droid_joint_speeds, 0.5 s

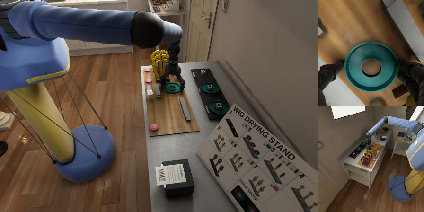R joints 93 43 -113 99 -69 -2 21, 766 -285 832, 0 0 -100, -57 82 0, 121, tips 0 -72 176, 15 71 178, -15 72 178. Torso joints 734. Base. Camera 335 -1175 1556, 25 69 -68, 93 -37 -2

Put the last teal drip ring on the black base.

[0.00, 0.00, 0.00, 0.00, 0.00, 0.00, 0.00, 0.38, 0.000, 0.008, 0.000, 0.000, -0.018, 0.000, 0.000, -0.017, 0.000, 0.000, 0.000, 0.000, 0.000]
